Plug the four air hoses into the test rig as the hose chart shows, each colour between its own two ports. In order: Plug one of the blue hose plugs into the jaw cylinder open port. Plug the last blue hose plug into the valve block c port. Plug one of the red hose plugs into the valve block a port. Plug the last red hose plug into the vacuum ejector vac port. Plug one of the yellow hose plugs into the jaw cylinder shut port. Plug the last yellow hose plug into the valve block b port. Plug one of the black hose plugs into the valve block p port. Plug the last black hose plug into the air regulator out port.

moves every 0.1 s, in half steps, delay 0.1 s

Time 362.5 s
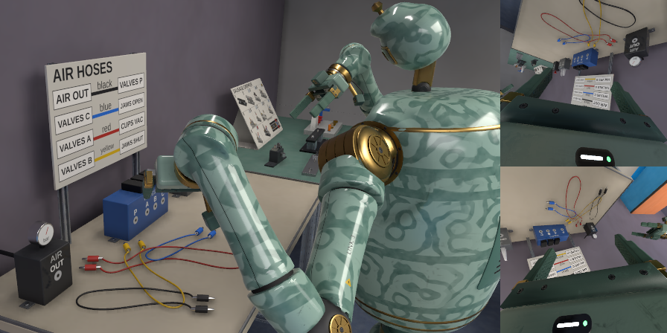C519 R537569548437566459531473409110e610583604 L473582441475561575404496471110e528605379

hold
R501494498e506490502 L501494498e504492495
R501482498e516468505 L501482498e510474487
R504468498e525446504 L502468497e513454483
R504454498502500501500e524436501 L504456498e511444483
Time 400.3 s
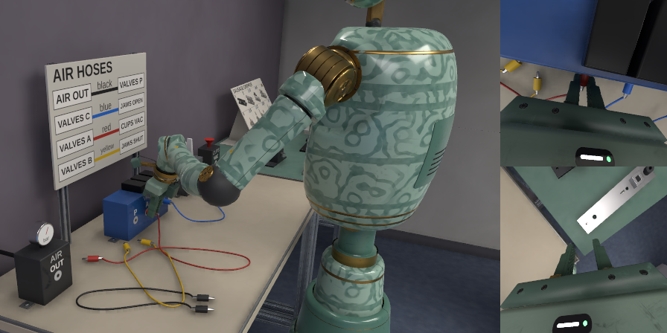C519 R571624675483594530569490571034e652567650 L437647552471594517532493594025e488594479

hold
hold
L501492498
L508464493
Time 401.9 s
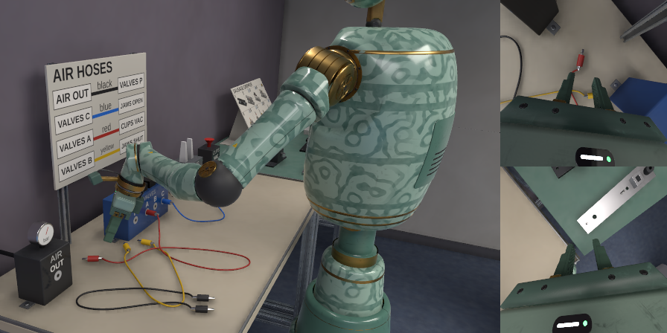C519 R571624675483594530569490571034e652567650 L417643507463593493481500598033e489585460

L493502492
hold
hold
L491522498
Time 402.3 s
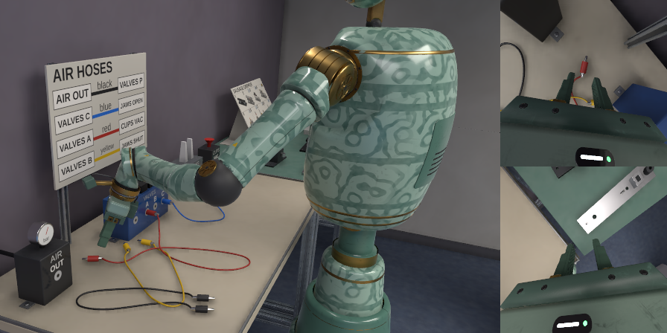C519 R571624675483594530569490571034e652567650 L416644505462592493481500598033e489585459

L484544498500502500500
L483546499
L486536499500502500500
L490528497
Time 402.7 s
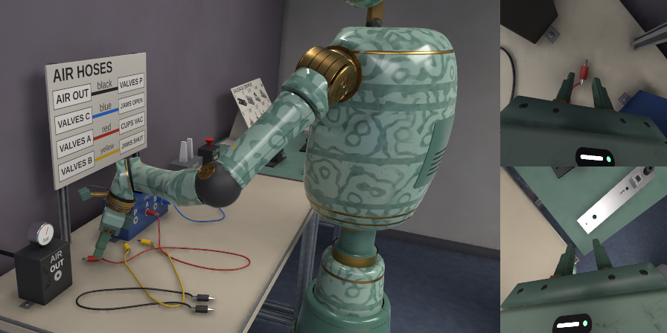C519 R571624675483594530569490571034e652567650 L412654505463593493482500598033e488587464

L492520497
L496514499
L497510500
L497504500
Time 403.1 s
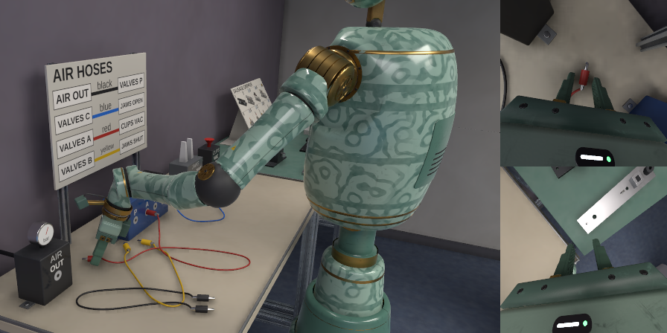C519 R571624675483594530569490571034e652567650 L411657504462592493482500598033e488588466

hold
hold
L498504499499500502467
hold
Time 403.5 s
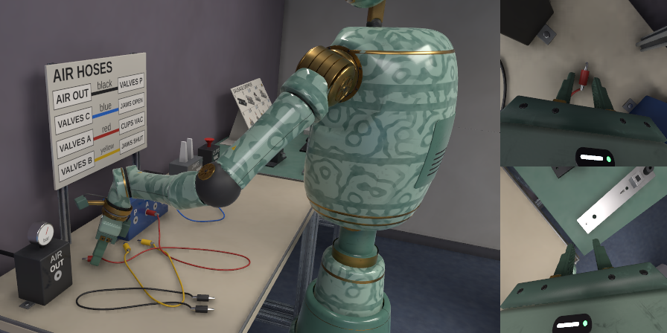C519 R571624675483594530569490571034e652567650 L411657504462592494483500598031e488588466

L498504499500500500500
hold
L498500499
L500484500
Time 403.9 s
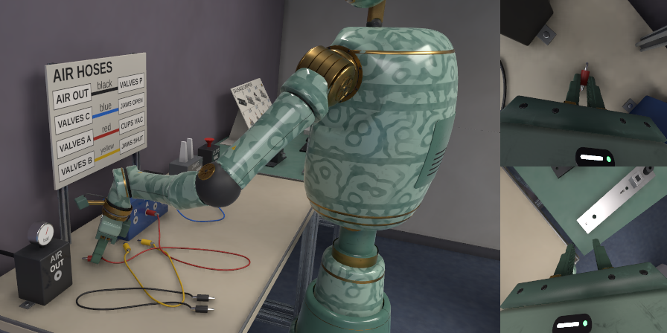C519 R571624675483594530569490571034e652567650 L411657504462592494483500599013e488588466

L506460499
L522438494e500474457
L543428488
L567444476500508500500
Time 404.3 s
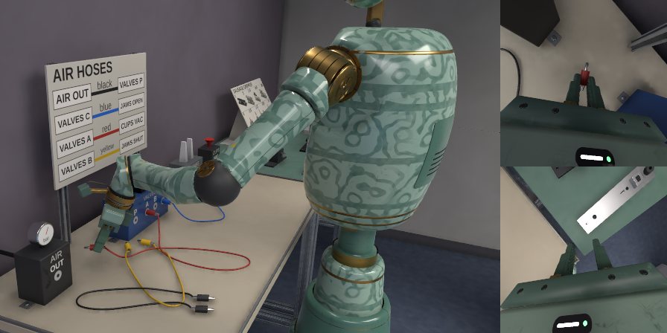C519 R571624675483594530569490571034e652567650 L416645503461592493483500599013e489583457

L589462467500514500500
L599470463500518497500
L601472464500520497500
L595474465501518498500
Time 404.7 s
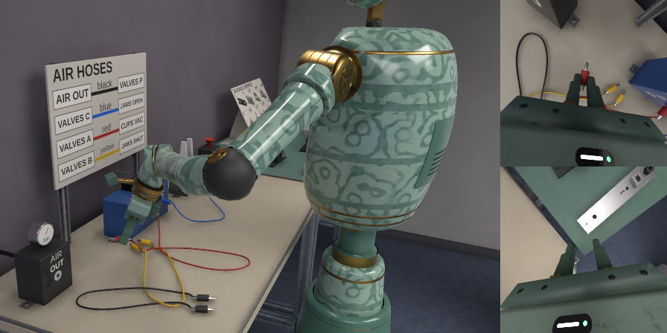C519 R571624675483594530569490571034e652567650 L436638496461592498496500600013e495568438

L589476467501516498500
L572482475500514497500
L555488485500512497500
L531494493
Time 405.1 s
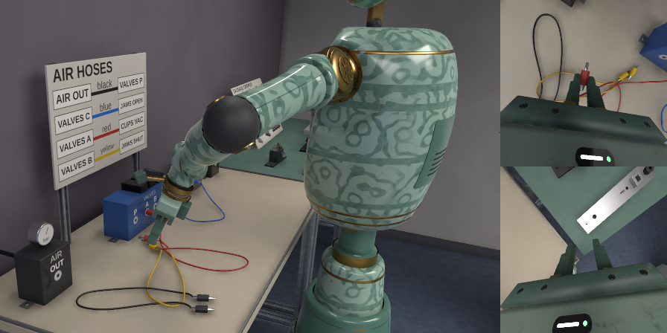C519 R571624675483594530569490571034e652567650 L452634490461592503506500600013e492543432

hold
hold
L501498498
hold
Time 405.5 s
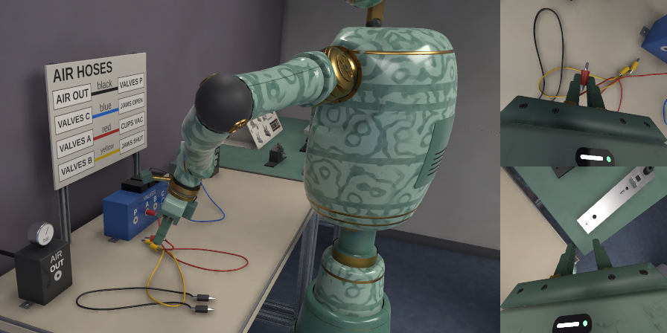C519 R571624675483594530569490571034e652567650 L453634490462592503507500600013e490540433

hold
hold
hold
B501497494
B504490480
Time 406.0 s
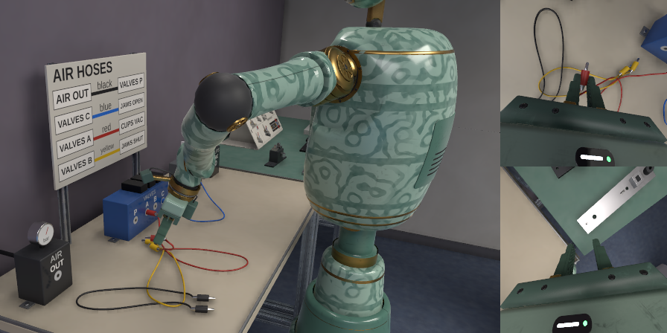C519 R571624675483594530569490571034e653567650 L453634490462592503507500600013e490540434

B508481463
B510474450
B511471442
B511471442
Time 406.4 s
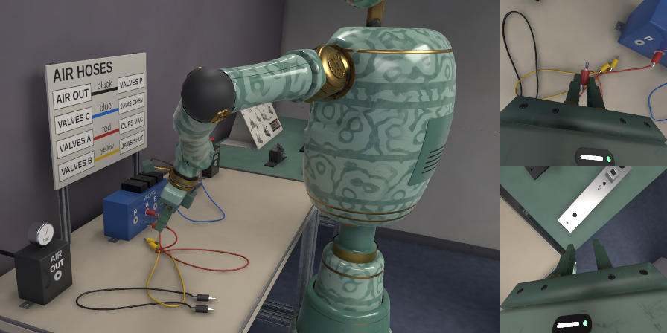C519 R591624685487594532578489562034e671567649 L450634516462592508519500598013e479540459

B510474449
B507481462
B504490480
hold
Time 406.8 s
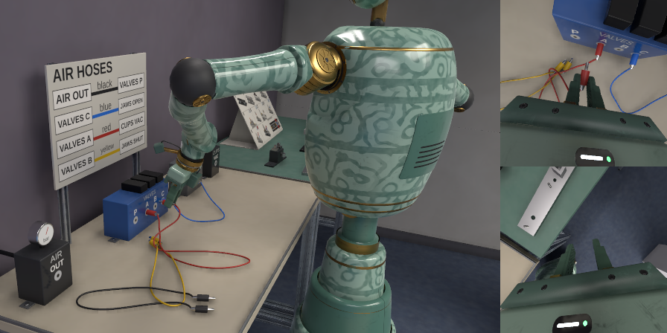C519 R612624693491594533585490552034e684567647 L451633543463592512532500595013e473540478

hold
hold
hold
hold
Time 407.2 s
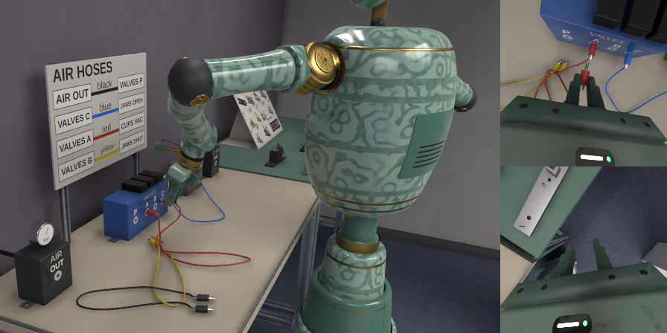C519 R614623693492594533586490551034e685567647 L451634545464592513533499594013e472540480

hold
hold
hold
hold
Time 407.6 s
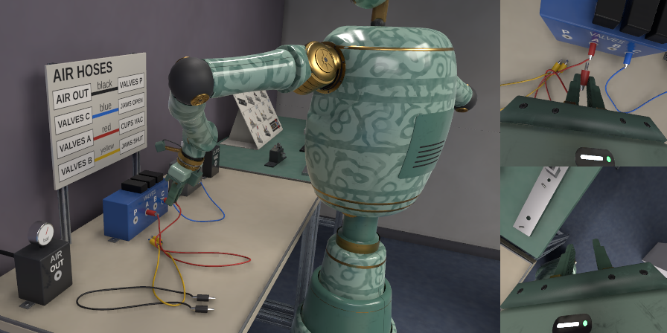C519 R614624693492594533586490551034e685567647 L451634545464592513533500594013e472540480

L510498533503500500500e531582476
L520498566e552652479
L529498593506500499500
L534498615508500499500
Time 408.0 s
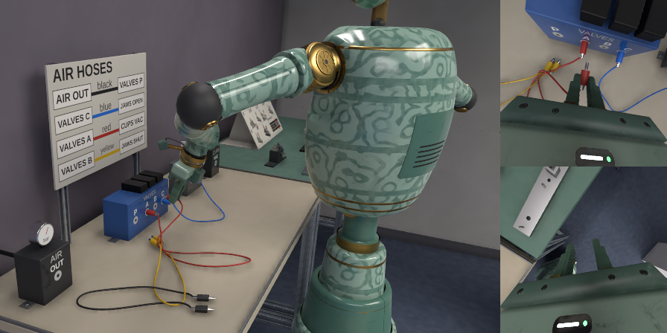C519 R614623693492594533585490551034e685567647 L454633554464592514533498595013e480565479

L537496625510500497500
L537496625508500496500
L537498622507500498500
L538498621508500499500
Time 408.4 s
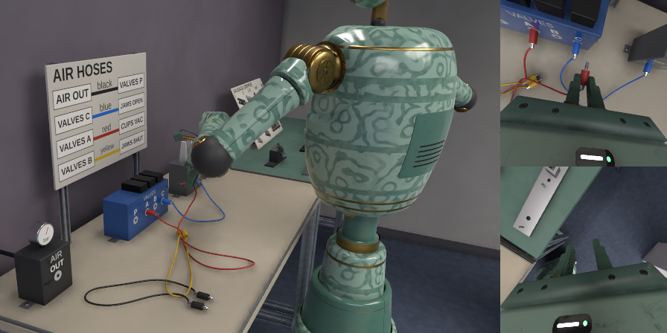C519 R614624693492594533586489551034e685567647 L462633581466592519532492594013e484589501

L538498621510500497500
L536498619510500497500
L536500619508500499500
L536502619508500499500
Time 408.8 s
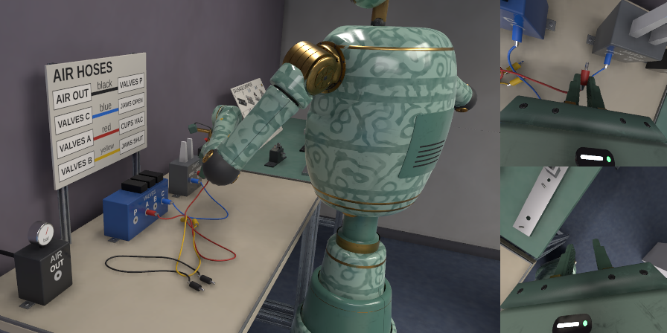C519 R614624693492594533586489551034e685567647 L470633608468591525532486594013e489599527

L536504619510500497500
L538506618510500497500
L537508615510502497500
L533508607510500497500
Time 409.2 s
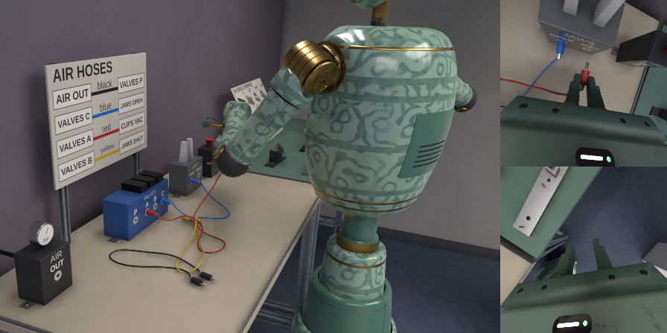C519 R614624693492594533586489551034e685567647 L478634635469590530532481593013e496599550

L527506586e516480571
L519506563506500499500
L509504535
hold
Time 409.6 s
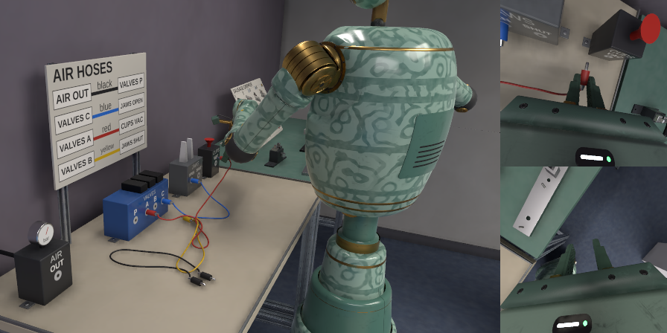C519 R614624693492594533586490551034e685567647 L484635652470589533532477592013e499595563

hold
L498502496
hold
hold
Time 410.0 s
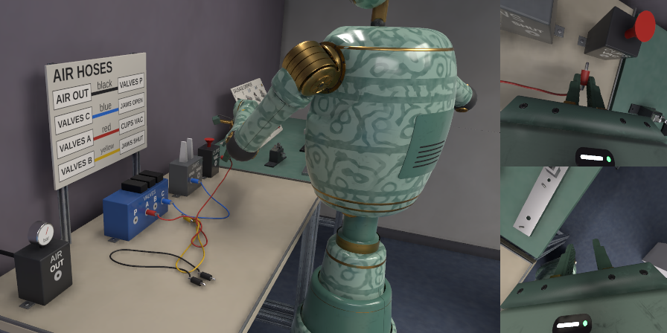C519 R614624693492594533586490551034e685567647 L484635653470589534532476592013e499595562

L500502497
hold
hold
L500500500
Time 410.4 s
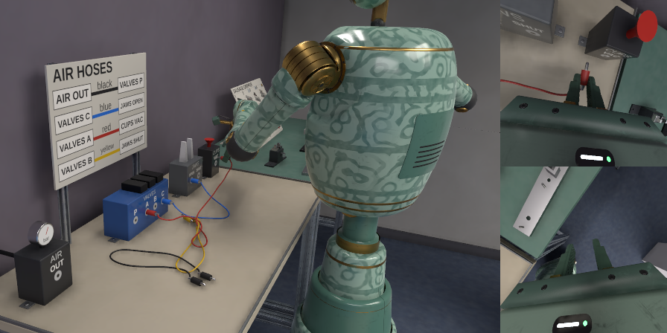C519 R614624693492594533586490551034e685567647 L484636652470589534532476592013e499595562

hold
L501502511
L507506536
L510516553
L510532556
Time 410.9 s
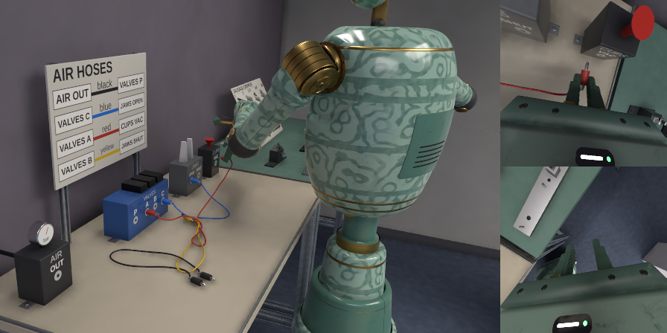C519 R614624693492594533586490551034e685567647 L485638659470590533531476592013e502592569

L504538546
L497536533503502500500
L490528520
L488516509
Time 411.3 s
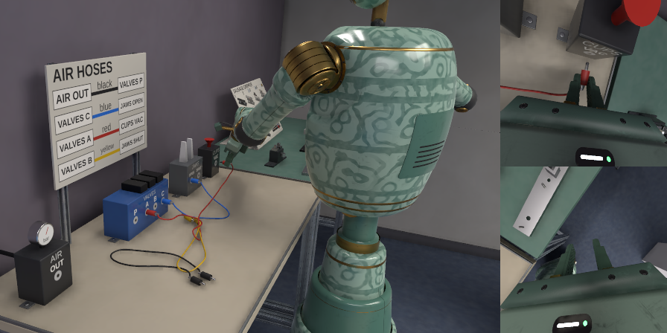C519 R614624693492594533586490551034e685567647 L485646667471589534532476592013e505588576

L488506506
L488502506
L486500505
L484498505
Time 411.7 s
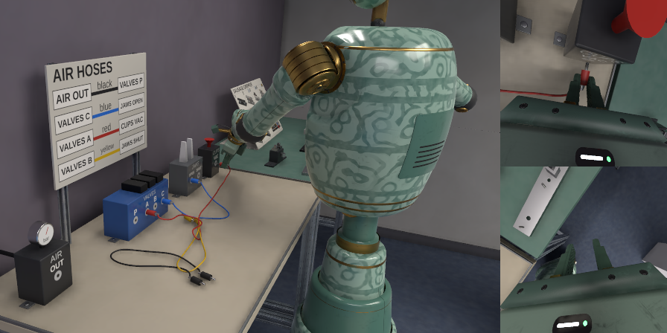C519 R614624693492594533586490551034e685567647 L481647668471589534532475592013e505585579

L485498503
hold
hold
hold
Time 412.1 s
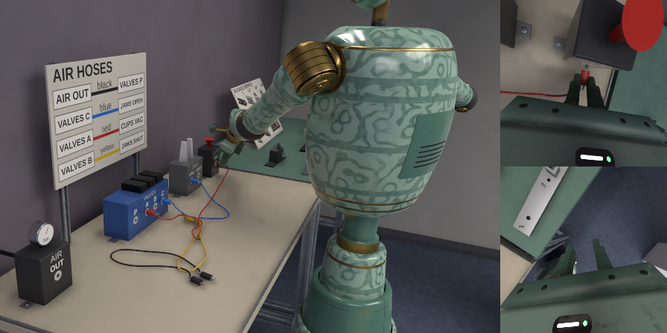C519 R614624693492594533586490551034e685567647 L480647669471589534532475592013e505584579

hold
L486500505
L477500507
L477502507
L475502509
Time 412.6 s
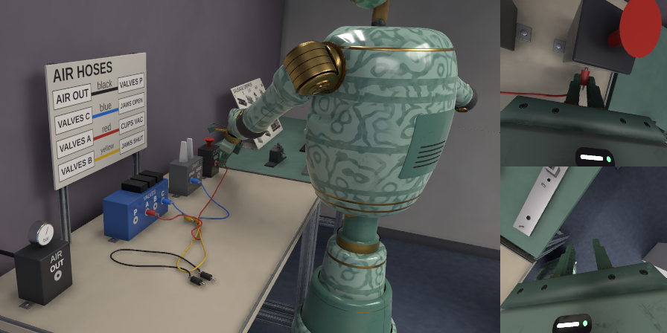C519 R614624693492594533586490551034e685567647 L479647669472590534532475592013e505583580

L477502507
hold
L493502502
L503502500
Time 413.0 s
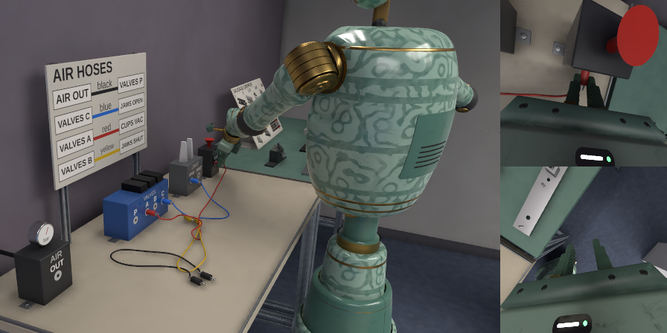C519 R614624693492594533586490551034e685567647 L478647669472590534532476592013e505582581

hold
hold
L501500498
hold
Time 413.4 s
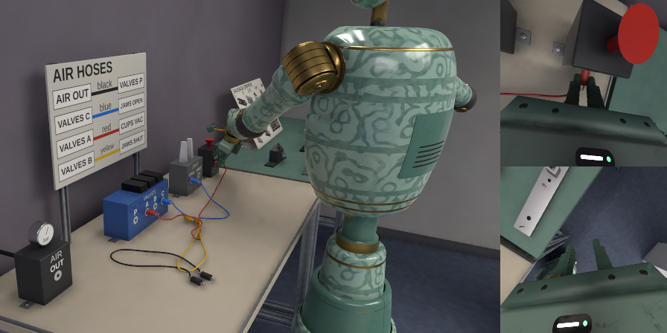C519 R614624693492594533585490551034e685567647 L478647669471589534532475591013e505583580

hold
L503500500500500500516
hold
hold
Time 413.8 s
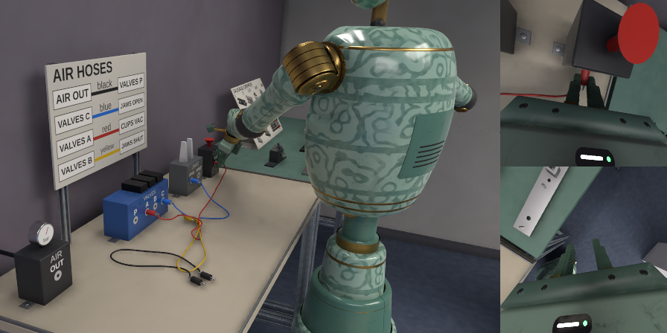C519 R614624693492594533586490551034e685567647 L478647670471589534532475591029e505583580

hold
L501494496
L505468481497502500500
L508440463494506501500e467524454
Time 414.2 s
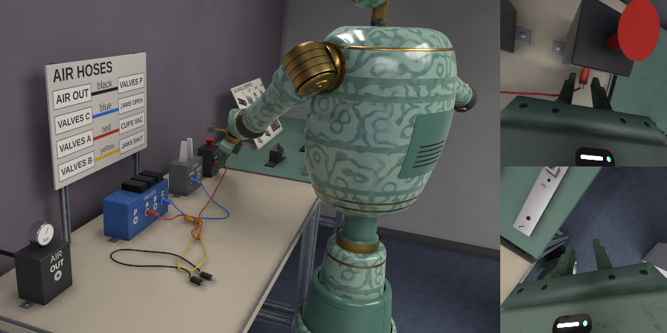C519 R614624693492594533586490551034e685567647 L479646669471589534532476592029e503585578

L503432431493508499500
L493440401493508499495
L484460384492508501500
L477478376490510503500
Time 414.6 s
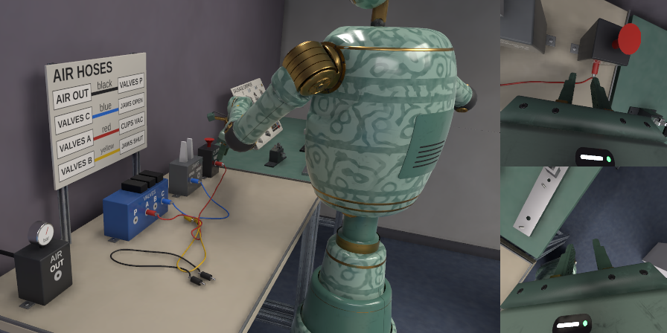C519 R614624693492594533586490551034e685567647 L479632652472591532538480590024e495594560

L474492376490510500500e465520395
L471500374490508500500e465510392
L470502375489508501500
L470504375490508503500
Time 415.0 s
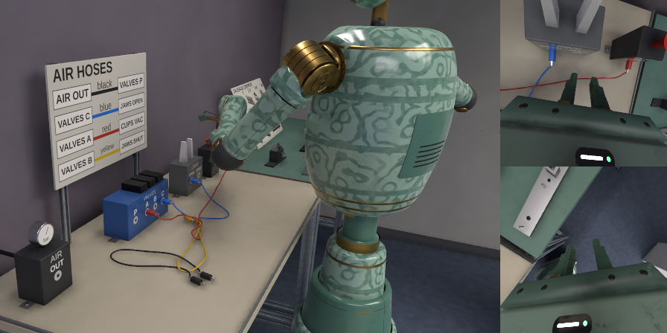C519 R614624693492594533585490551034e685567647 L473631625473592528544486588024e488597536

L470504373492510501500
L470504373490510500500
L470508373489508501500
L469512377490508503500
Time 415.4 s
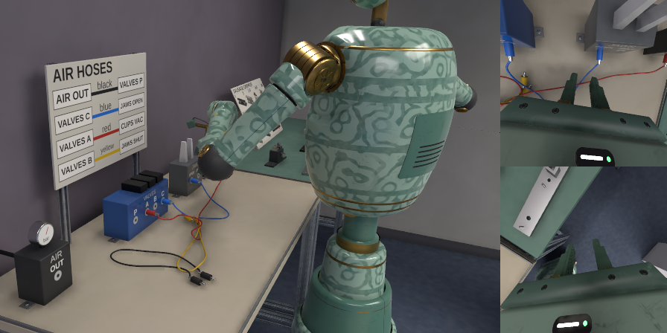C519 R614624693492594533586490551034e685567647 L468631601474593525550491586024e483593516

L468524384492508501500
L468536394492508501500
L474546429493508502500
L481548465495506504500
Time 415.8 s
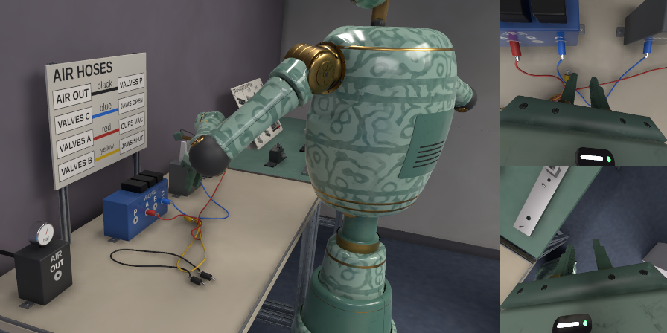C519 R614624693492594533585490551034e685567647 L461636576474594521556497583024e481581492

L490530487
hold
hold
hold
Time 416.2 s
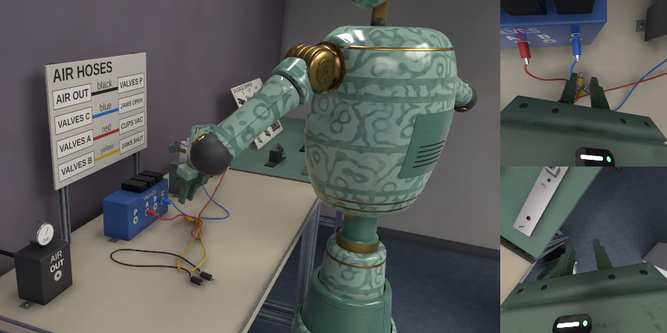C519 R614624693492594533586490551034e685567647 L458643571473594519558500582024e483580489

L500500500
L499502502
L497514508
L494526511
L494534508
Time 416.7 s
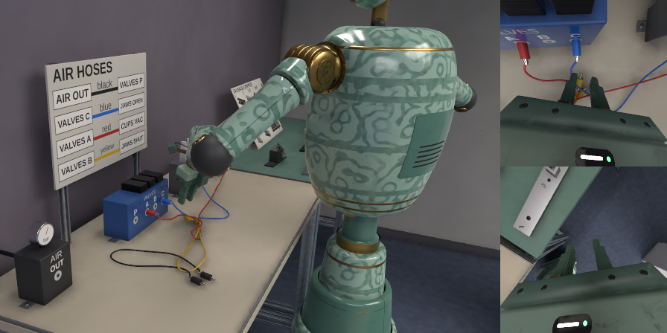C519 R614624693492594533586490551034e685567647 L457645572473594519558500582024e483583491

L496538502
L499538494500498500500
L505534491
L510528487
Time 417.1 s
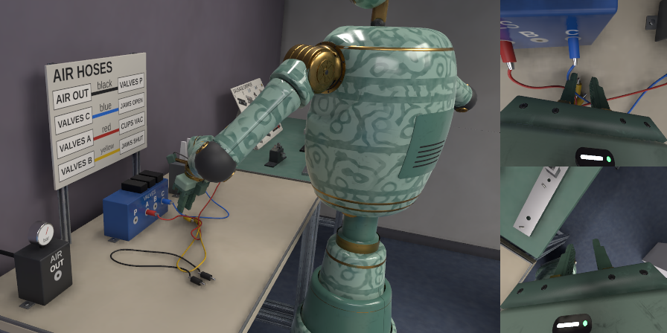C519 R614624693492594533586490551034e685567647 L457653572473594519557500582024e486586493

L513520487
L511516489
L509516492498500496476
hold
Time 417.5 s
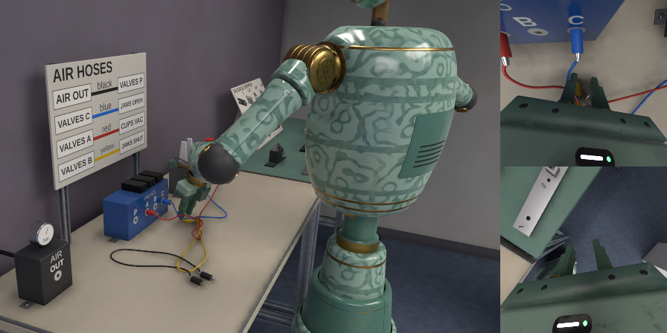C519 R614624693492594533586490551034e685567647 L457655571472594519558501582024e486586492

hold
L511516496
L509516505501502496500
L504514518502508497500
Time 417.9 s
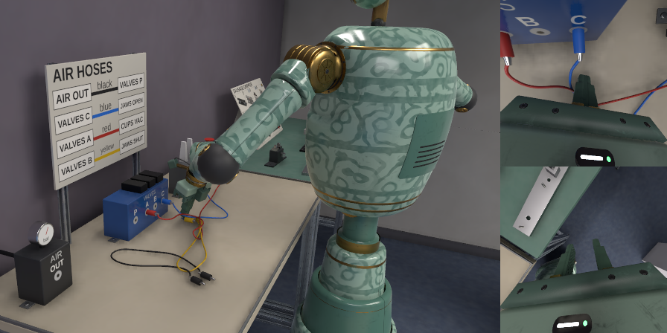C519 R614624693492594533586490551034e685567647 L457655571471594519558501582000e486586492

L501514528501512498500
L503510535501514498500
L499500502500500500510
L499500502500500500505
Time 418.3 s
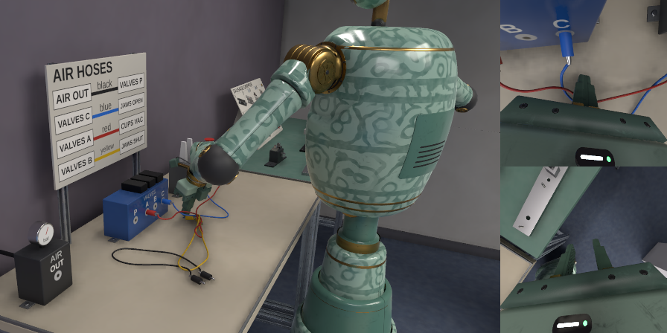C519 R614624693492594533586490551034e685567647 L457656574472594521562501579000e486587493

hold
hold
hold
hold
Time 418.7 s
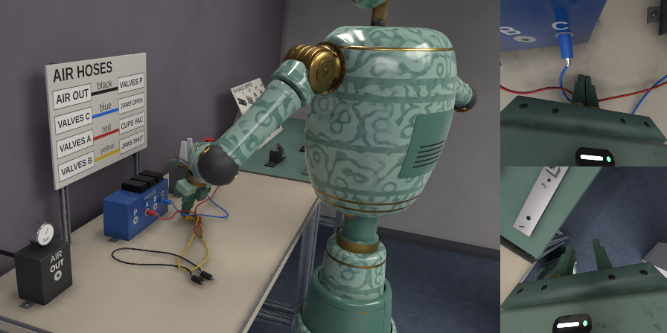C519 R614624693492594533586490551034e685567647 L457656574472594521562501579000e486587494

hold
hold
hold
hold
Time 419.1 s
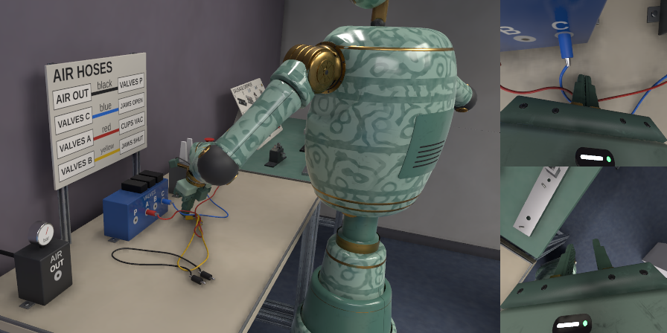C519 R614624693492594533586490551034e685567647 L457656574472594521562501579000e486587494

hold
hold
hold
L500486500
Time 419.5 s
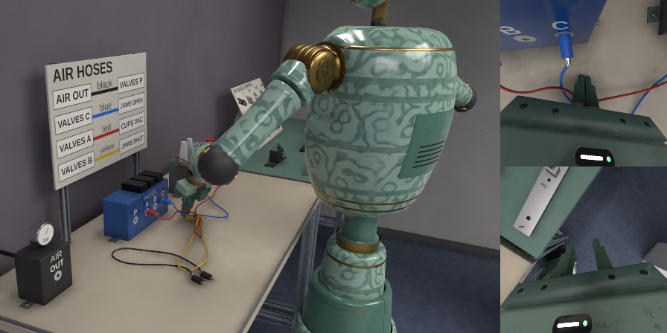C519 R614624693492594533586490551034e685567647 L457656574472594521562501579000e486587494

L498476499500498500526
L494478495501490498500
L492488491501484498500
L495494491500484500500
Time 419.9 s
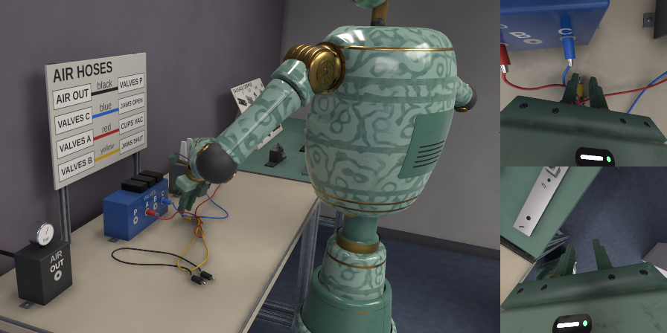C519 R614624693492594533586490551034e685567647 L456652574472594520558500582026e485586493

L498498493500488500500
hold
hold
hold
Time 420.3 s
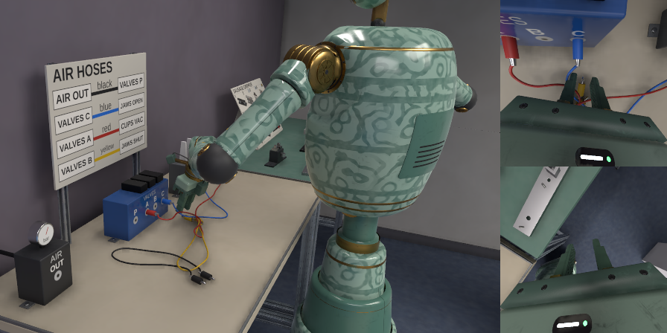C519 R614624693492594533586490551034e685567647 L456652573471594518552500586026e486586493

hold
hold
L502498501
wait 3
L500514500500496500500
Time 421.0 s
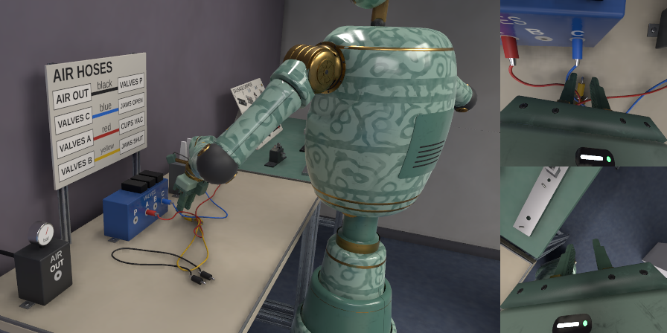C519 R614624693492594533586490551034e685567647 L456651573471594518552500586026e486586493

L501528498498494499500
L505526496
L511518493
L516510489
